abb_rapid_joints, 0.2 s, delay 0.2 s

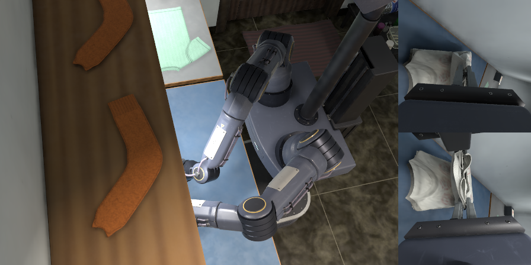R joints -52 75 -16 78 -67 55 63, 558 60 147, 66 -44 -61, 23 -65 72, 8. L joints 24 66 35 69 -13 29 16, 683 101 144, 40 -61 -68, 23 -65 72, 8. Torso joints 577. Base. Camera 624 553 1450, -18 -41 -90, -96 27 7
T_ROB_R: MoveAbsJ [-52.4,75.3,-16.0,78.4,-67.4,55.4,62.5], vmax, fine, tool0;
T_ROB_R: g_MoveTo 7.6;
T_ROB_L: MoveAbsJ [23.6,65.7,34.9,69.4,-13.3,29.1,16.3], vmax, fine, tool0;
T_ROB_L: g_MoveTo 7.6;
Set_torso [577.0];
Set_base [0.0,0.0,0.0];

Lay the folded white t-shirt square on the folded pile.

T_ROB_R: MoveAbsJ [-53.1,77.8,-15.9,76.0,-66.7,58.0,62.1], vmax, fine, tool0;
T_ROB_R: g_MoveTo 7.2;
T_ROB_L: MoveAbsJ [26.6,67.1,37.4,70.0,-12.8,28.7,13.1], vmax, fine, tool0;
T_ROB_L: g_MoveTo 4.1;
Set_base [-0.1,0.1,0.0];
